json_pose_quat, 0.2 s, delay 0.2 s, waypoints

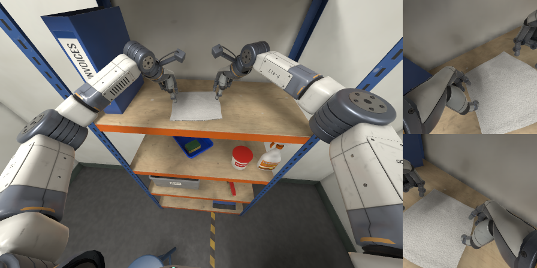R 641 -13 1360, -3 31 -95, 98 20 3, 27, tips 15 17 124, 15 76 125, 6 43 75, -10 40 66, -22 39 60. L 610 158 1357, 5 -21 -98, -99 -11 -3, 28, tips 15 -17 124, 16 -76 125, 6 -44 74, -10 -40 66, -21 -39 60. Camera 119 7 1667, 67 6 -74, 8 -100 0
{"right": {"position": [0.641, -0.013, 1.360], "rotation": [0.111, -0.625, -0.765, -0.109], "gripper": 0.027, "thumb": [0.015, 0.017, 0.124], "index": [0.015, 0.076, 0.125], "middle": [0.006, 0.043, 0.075], "ring": [-0.010, 0.040, 0.066], "little": [-0.022, 0.039, 0.060]}, "left": {"position": [0.610, 0.158, 1.357], "rotation": [0.059, 0.738, -0.666, 0.090], "gripper": 0.028, "thumb": [0.015, -0.017, 0.124], "index": [0.016, -0.076, 0.125], "middle": [0.006, -0.044, 0.074], "ring": [-0.010, -0.040, 0.066], "little": [-0.021, -0.039, 0.060]}}

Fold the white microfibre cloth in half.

{"right": {"position": [0.646, -0.012, 1.330], "rotation": [0.106, -0.626, -0.765, -0.112], "gripper": 0.028, "index": [0.015, 0.075, 0.125], "middle": [0.006, 0.043, 0.074], "little": [-0.021, 0.039, 0.060]}, "left": {"position": [0.614, 0.168, 1.327], "rotation": [0.059, 0.738, -0.666, 0.089], "index": [0.015, -0.076, 0.125], "ring": [-0.010, -0.041, 0.066]}}
